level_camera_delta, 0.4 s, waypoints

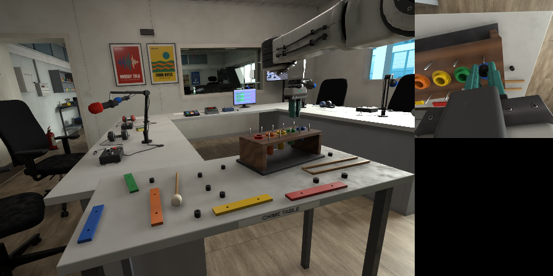R 396 153 931, 1 100 0, 90 0 44, 17. Base. Camera 340, -2 25 97, 100 6 0

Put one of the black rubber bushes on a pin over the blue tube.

R498508501500500500484 B500500500
